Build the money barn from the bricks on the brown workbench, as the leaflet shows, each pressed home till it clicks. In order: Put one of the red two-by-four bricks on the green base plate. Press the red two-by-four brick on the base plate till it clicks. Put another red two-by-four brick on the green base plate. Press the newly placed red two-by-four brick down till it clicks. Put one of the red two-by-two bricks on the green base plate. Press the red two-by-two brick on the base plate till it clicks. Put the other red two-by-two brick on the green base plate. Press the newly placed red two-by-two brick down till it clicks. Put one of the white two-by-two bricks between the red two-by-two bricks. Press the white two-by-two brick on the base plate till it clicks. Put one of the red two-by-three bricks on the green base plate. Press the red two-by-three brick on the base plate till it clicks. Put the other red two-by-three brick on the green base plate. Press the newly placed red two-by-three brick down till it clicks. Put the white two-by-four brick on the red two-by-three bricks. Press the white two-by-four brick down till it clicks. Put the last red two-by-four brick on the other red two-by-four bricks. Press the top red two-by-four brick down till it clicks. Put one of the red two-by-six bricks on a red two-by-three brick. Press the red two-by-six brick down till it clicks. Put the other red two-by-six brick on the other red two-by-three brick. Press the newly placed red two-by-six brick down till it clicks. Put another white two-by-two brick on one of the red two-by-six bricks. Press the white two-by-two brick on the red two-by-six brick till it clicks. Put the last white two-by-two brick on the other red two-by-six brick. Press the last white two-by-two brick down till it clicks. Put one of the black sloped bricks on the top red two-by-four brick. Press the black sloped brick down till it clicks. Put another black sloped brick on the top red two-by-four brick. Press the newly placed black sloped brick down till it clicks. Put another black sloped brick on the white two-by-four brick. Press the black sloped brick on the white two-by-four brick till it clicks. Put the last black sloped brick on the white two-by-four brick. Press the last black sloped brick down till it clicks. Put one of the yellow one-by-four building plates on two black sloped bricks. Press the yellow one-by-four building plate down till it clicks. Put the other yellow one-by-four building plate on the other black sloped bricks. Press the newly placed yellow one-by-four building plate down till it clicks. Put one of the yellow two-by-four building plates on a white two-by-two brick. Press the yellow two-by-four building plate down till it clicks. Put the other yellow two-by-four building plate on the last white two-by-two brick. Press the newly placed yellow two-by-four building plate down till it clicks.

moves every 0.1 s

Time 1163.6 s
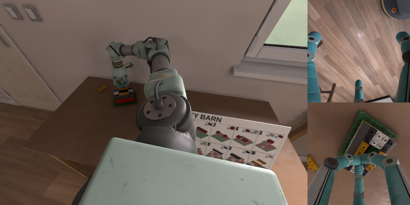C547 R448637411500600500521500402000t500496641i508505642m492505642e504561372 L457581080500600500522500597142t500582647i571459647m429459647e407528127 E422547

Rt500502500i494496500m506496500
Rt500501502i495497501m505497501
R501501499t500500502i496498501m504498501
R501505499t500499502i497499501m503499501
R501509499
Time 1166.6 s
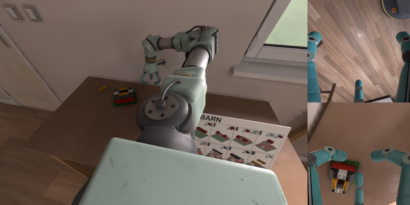C547 R499629408500600500495500400049t500468633i528516633m472516632e547548361 L457581080500600500522500597142t500582647i571459647m429459647e407528128 E422547

R578509495500513500500e544498474
R576513495500513500500
R575519496500513500500
R572525496500512500500
R563531496500512500500e523515482
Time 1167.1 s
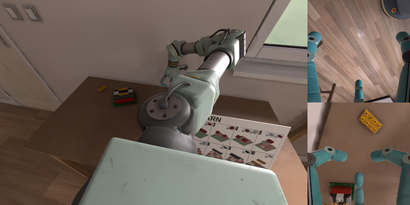C547 R530635406500600500476500403049t500468632i528516633m472516632e563548351 L457581080500600500522500597142t500582647i571459647m429459647e406528128 E422547

R552535496500511500500e516520488
R535535498500509500500e509522494
R521531499500506500500e501520499
R509520499e499513501
R503509499500502499500e499508501
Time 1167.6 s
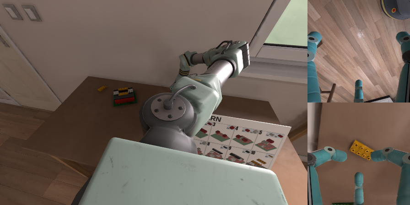C547 R544648405499600500465499406049t500468632i528516633m472516632e566556348 L456580080500600500522500597142t500582647i571459647m429459647e406528128 E422547

Re499502501
hold
hold
R501499500
hold
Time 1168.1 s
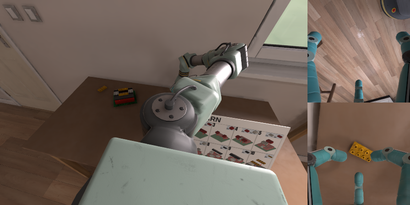C547 R544650405500600500464500407049t500468632i528516633m472516632e566557348 L456581080500600500522500597142t500582647i571459647m429459647e406529128 E422547

R501502500
R501507500
R501514500
R501521500
R501524500
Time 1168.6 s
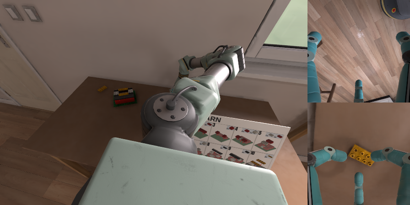C547 R545655405500600500464500407049t500468632i528516633m472516632e565559349 L456581080500600500522500597142t500582647i571459647m429459647e406529128 E422547

R501524500
R501519500
R501514500
R501508499
hold
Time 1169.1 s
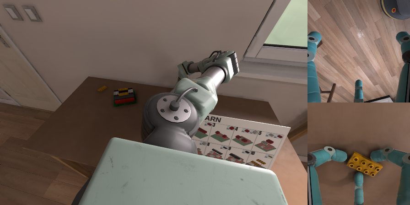C547 R545662406500600500464500407049t500468632i528516633m472516632e563564350 L456581080500600500522500597142t500582647i571459647m429459647e406529128 E422547

hold
hold
Rt500504500i497498499m504498500
Ri496498499m505497500
Ri496497500
Ri496498500m504498500
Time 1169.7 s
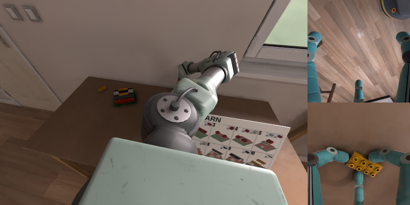C547 R545662405500600500464500407040t500472632i524514632m476514632e563564350 L456581080500600500522500597142t500582647i571459647m429459647e406529128 E422547

Rt500506500i496498500m504498500
Ri496498500m504498500
Ri498499500m501499500
Rt500499500i497499499m502498499
Rt500502498i492496496m508496496
Rt500506496i488493493m512493493
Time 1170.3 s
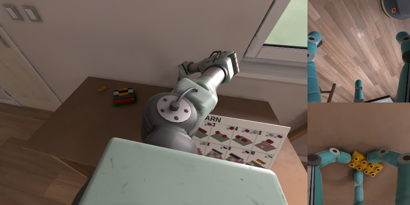C547 R545662405500600500464500407034t500475632i522512633m478512633e563564350 L456581080500600500522500597142t500582647i571459647m429459647e406529128 E422547

Rt500508496i487493492m514493492
Rm514494492
Ri486494492
Rt500506497m514496492
Ri485494491
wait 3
Rt500505497i485495491m514497492
R500500499
hold
hold
R500489500m515498492
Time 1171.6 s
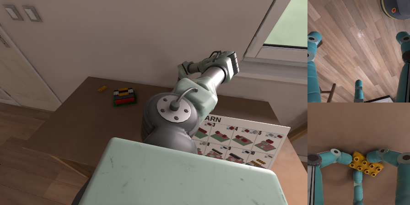C547 R545662405500600500464500407032t500477631i523511633m478510632e563564350 L456581080500600500522500597142t500582647i571459647m429459647e406529128 E422547

R499476500
R493457500e509475495
R483444499500499501500t500504498i484495491
R464442499500496501500
R446448499500492500500
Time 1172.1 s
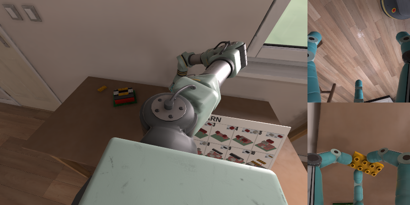C547 R540646406500600500465500406032t500478631i523512633m479511632e565554349 L456581080500600500522500597142t500582647i571459647m429459647e406528128 E422547

R431460499500489500500e478481517
R423470499500487500500m515498492
R420478499500487500500t500504499
R419483499500487500500
R418487499500487500500t500503499e452505528
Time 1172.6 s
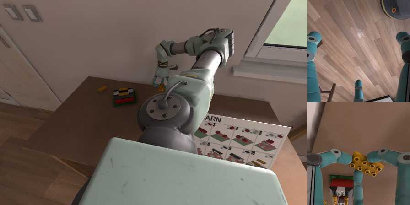C547 R509634406501600500482500402032t500478631i523512633m479511632e553548358 L456581080500600500522500597142t500582647i571459647m429459647e406528128 E422547

R418490499500487501500m516498491e450510526
R417493499500487501500
R417495499500487501500
R417498498500487500500i484496490
R418501498500487500500m516499491
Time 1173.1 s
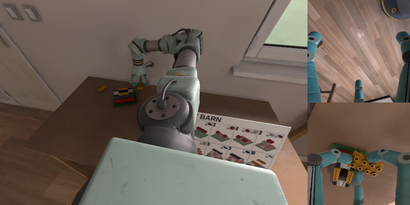C547 R475631406500600500500500400032t500478632i523511633m479511632e531553368 L457581080500600500522500597142t500582647i571459647m429459647e407528128 E422547

R418505498500486500500
R420509499501487501500
R427515499501488501500t500502499
R438519499501490500500
R457523499500493500500
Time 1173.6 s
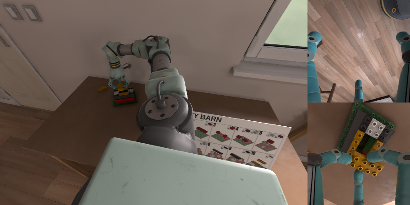C547 R443636406500600500518500402032t500478631i523511633m479512632e502560372 L457581080500600500522500597142t500582647i571459647m429459647e407528128 E422547

R475523499i483497490
R491516499
R498508499501499501500
Rt500501499
hold
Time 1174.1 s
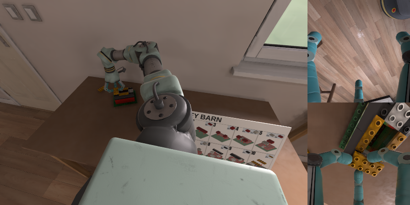C547 R436643406500600500522500402032t500478631i523512633m479512632e494564370 L457581080500600500522500597142t500582647i571459647m429459647e407528127 E422547

hold
hold
R499498499500502500500t500501500i483497490
R498499499500504500500
R498501499
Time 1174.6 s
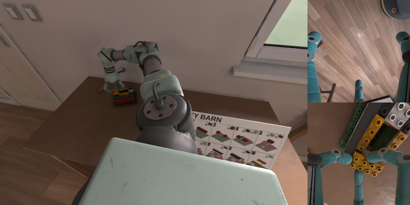C547 R436643406500600500520500402032t500478631i523511632m479512632e494564371 L457581080500600500522500597142t500582647i571459647m429459647e407528127 E422547

R500503500i482498490
R502504500
R502503500
R502503499
R502503499
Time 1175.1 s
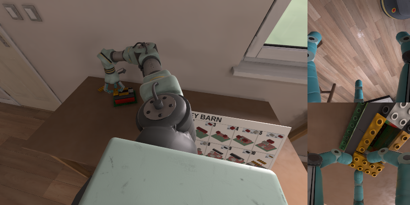C547 R436644406500600500519500402032t500478632i523512632m479512632e493565370 L457581080500600500522500597142t500582647i571459647m429459647e407528127 E422547

hold
hold
R501500500
hold
R500500499
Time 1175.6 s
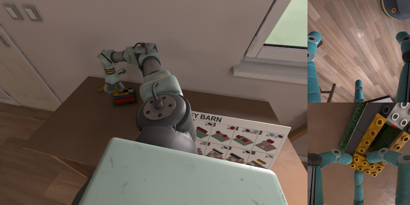C547 R436645406500600500519500402032t500478631i523512632m478512632e493565370 L457581080500600500522500597142t500582647i571459647m429459647e407528128 E422547

hold
R501500499
hold
hold
R501498499
R502497500t500500501
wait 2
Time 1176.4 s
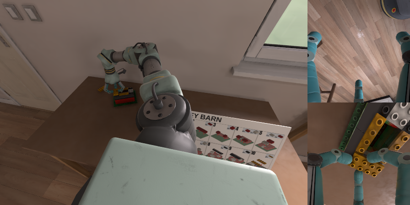C547 R436645406500600500519500402032t500478632i523512632m478512632e493565370 L457581080500600500522500597142t500582647i571459647m429459647e407528127 E422547

R502499500t500505496i487493493m513493492
R502501499
R502501499500499500500
Ri487495493
Ri487497493m513496493e496498500
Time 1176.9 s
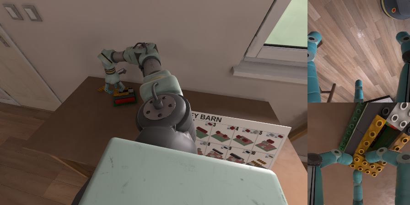C547 R436645406500600500519500402031t500478631i522509632m478510632e494565370 L457581080500600500522500597142t500582647i571459647m429459647e407528127 E422547

R500500500m514496493
R500500499t500504498
hold
Ri486497493
R501500499
Rm514497492
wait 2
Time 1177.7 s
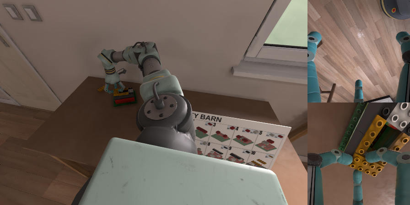C547 R436645406500600500520500402031t500478631i522509632m478509632e493564370 L457581080500600500522500597142t500582647i571459647m429459647e407528128 E422547

Rt500502499i493499497m508498497
R501499499t500499500i499500500m501500500
Rt500498500i501501500m499501500
Rt500497500i503502500m497502500
Rt500496500i504503500m496502500
Rt500493501i506504501m494504501
Rt500493501i504504500m496504500
Rt500495501
